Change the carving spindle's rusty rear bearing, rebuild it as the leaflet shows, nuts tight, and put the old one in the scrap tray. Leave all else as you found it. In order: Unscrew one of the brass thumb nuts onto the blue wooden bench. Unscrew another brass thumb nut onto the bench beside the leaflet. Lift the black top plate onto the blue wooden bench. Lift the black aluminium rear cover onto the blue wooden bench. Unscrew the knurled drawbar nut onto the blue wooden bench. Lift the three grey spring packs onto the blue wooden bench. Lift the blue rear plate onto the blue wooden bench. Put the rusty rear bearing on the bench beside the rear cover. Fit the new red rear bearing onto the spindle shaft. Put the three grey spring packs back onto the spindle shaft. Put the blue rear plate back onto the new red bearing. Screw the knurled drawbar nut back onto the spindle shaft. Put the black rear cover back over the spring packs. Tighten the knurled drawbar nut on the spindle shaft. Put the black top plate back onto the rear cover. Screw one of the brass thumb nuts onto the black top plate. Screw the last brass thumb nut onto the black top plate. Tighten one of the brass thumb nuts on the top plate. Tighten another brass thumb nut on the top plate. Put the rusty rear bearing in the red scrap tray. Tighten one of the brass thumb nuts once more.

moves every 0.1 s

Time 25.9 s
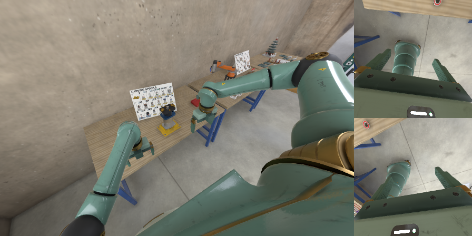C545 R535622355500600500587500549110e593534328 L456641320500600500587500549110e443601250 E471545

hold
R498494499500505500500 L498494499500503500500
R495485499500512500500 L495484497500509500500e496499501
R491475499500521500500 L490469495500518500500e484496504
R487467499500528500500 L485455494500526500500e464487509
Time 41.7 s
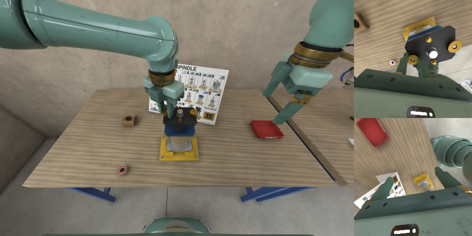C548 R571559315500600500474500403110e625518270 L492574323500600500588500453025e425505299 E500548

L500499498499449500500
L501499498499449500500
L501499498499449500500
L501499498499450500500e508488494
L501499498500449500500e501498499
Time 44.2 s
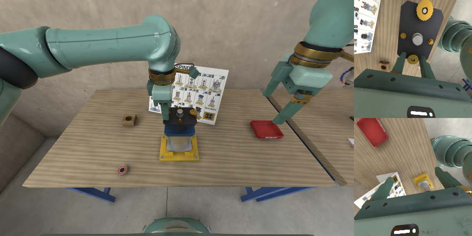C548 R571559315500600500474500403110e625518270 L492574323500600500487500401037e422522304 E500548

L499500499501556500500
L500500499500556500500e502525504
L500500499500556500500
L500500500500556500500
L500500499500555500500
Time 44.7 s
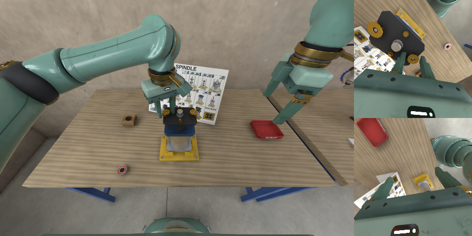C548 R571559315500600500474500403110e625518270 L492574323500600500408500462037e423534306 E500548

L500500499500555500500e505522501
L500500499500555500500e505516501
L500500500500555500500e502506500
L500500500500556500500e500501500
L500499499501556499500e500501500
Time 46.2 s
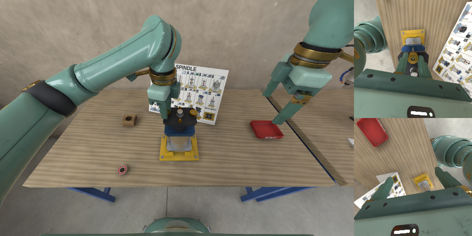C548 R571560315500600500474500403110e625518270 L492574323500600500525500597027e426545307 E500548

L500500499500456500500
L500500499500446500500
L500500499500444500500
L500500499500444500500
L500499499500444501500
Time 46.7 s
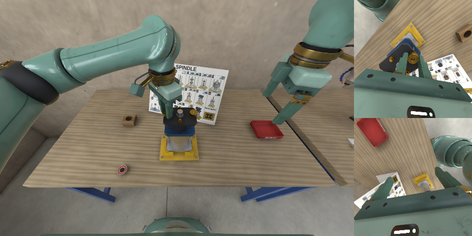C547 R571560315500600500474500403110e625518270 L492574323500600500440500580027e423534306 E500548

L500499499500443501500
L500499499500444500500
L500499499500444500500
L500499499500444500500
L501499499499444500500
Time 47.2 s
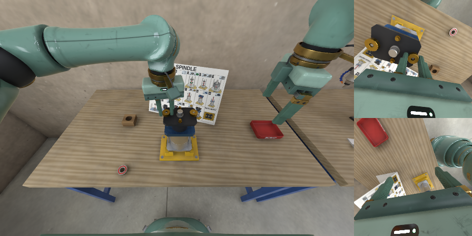C548 R571560315500600500474500403110e625518270 L492574323500600500403500477027e422521304 E500548

L501499499499445500500
L501499499500444500500
L501499499500444501500
L501499499499445501500
L501499499500444500500
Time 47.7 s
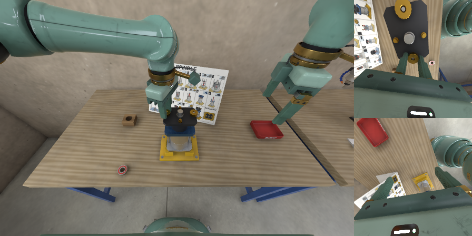C547 R571560315500600500474500403110e625518270 L492574323500600500471500404027e423509301 E500548

L501499499500444500500
L501499499500444500500
L502499499500445500500
L502499499499445500500e512477489
L502499499500445500500e510484492
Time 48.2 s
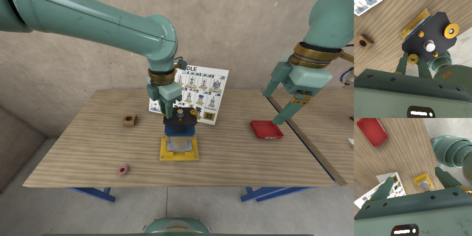C547 R571559315500600500474500403110e625518270 L492574323500600500568500427027e428497296 E500548

L501499500500444500500e505494497
L501499500500444500500e500500500
L501499500500444500500e500501501
L501499500500445500500e502498499
L501499500500445500500e502498499
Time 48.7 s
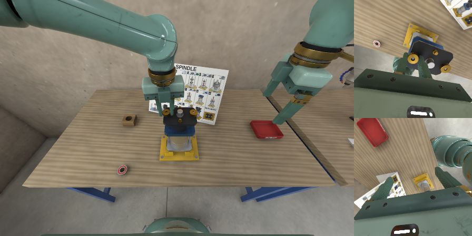C547 R571559315500600500474500403110e625518270 L492573323500600500597500523027e429495295 E500548

L501499500500444500500e500500500
L501499500500449500500e502498499
L501499500500468500500
L501499500500488500500
hold
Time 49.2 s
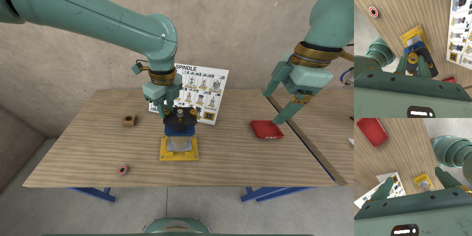C547 R571559315500600500474500403110e625518270 L492573323500600500567500574027e430494294 E500548

hold
L500499500500501500510
L500499500500505500500
L500499499500524500500
L500500499500544500500
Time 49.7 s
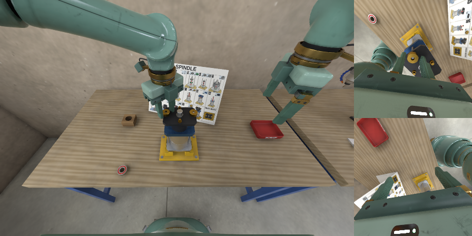C547 R571559315500600500474500403110e625518270 L492573323500600500583500556037e429495295 E500548

L500500500500555500500
L500500500500556500500
L500500499500555500500
L500500499500555500500
L499500500500556500500
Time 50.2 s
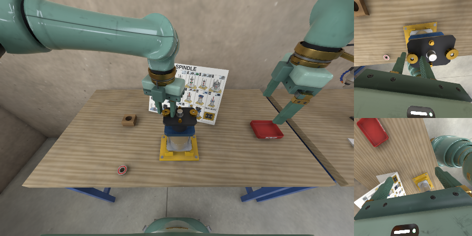C548 R571559315500600500474500403110e625518270 L492573323500600500594500466037e424508300 E500548

L499500500500555500500
L500500499500555500500
L500500499500555500500
L500500499500556500500
L500500500500556500500
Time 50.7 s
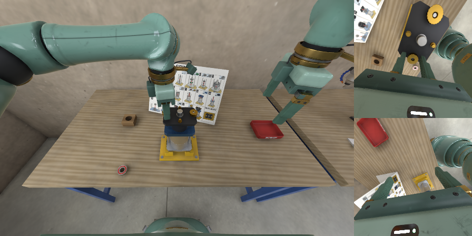C548 R571559315500600500474500403110e625518270 L492573323500600500508500400037e422520304 E500548

L500500500500555500500
L500500499501556500500
L500500499501555500500e502525504
L500501499500555500500
L500501500500555500500
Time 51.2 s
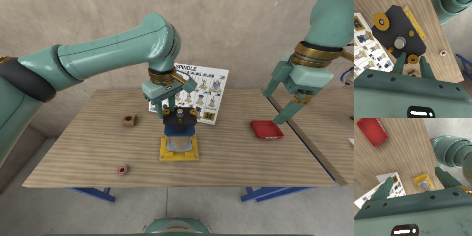C548 R571559315500600500474500403110e625518270 L492573323500600500418500443037e423532306 E500548

L500500500500555500500
L500500499500556500500
L500500499500556500500
L500500499500556500500e502508500
L500500500500555500500e500500500
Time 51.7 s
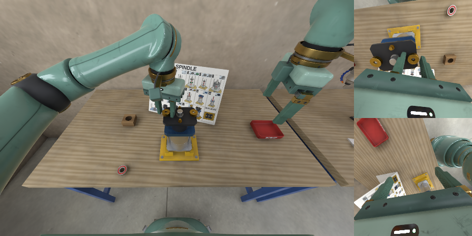C548 R571559315500600500474500403110e625518270 L492573323500600500410500543037e425541306 E500548

L500499499500555499500e499499500
L500500499500555499500e499500500
L500500500501555500500e498499499
L500500500501556500500e501500500
L500499499500556500500
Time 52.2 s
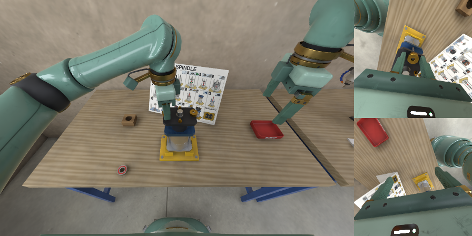C547 R571559315500600500474500403110e625518270 L492574323500600500492500600037e425540307 E500548

L500500499499552500500
L500500500500532500500
L500500499500512500463
hold
L500499499500496500500
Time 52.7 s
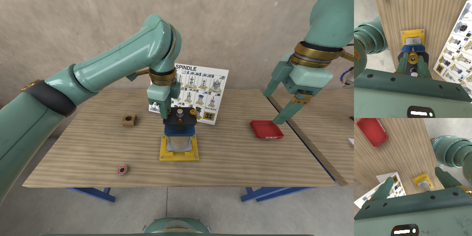C548 R571559315500600500474500403110e625518270 L492574323500600500531500595025e426544307 E500548

L500499500500477500500
L500499500500456500500
L499499499500446500500
L499499499500444500500
L500499499500443500500
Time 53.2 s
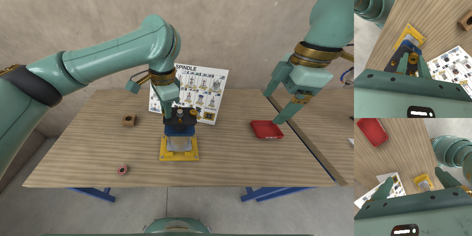C548 R571559315500600500474500403110e625518270 L492574323500600500449500586025e423536306 E500548

L500499499500443500500
L500499499500444500500
L500499499499444501500e499480497
L500499498499444500500
L500499498500445500500
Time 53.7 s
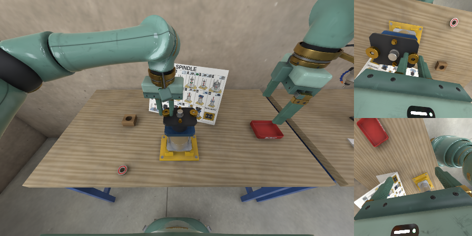C548 R571560315500600500474500403110e625518270 L492574323500600500400500498025e422524305 E500548

L501499498500445500500
L501499498500444500500
L501499498500444500500
L501499498499444500500
L501499498499445500500
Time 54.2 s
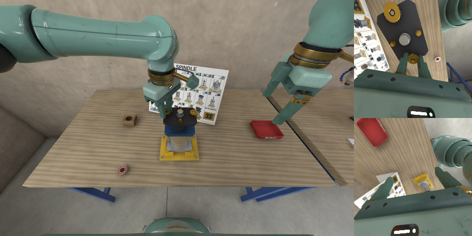C548 R571560315500600500474500403110e625518270 L492574323500600500452500412025e423513302 E500548

L502499499499444500500
L502499499499444500500
L502499499499444500500e511474490
L502499499499444500500
L502499499500444501500
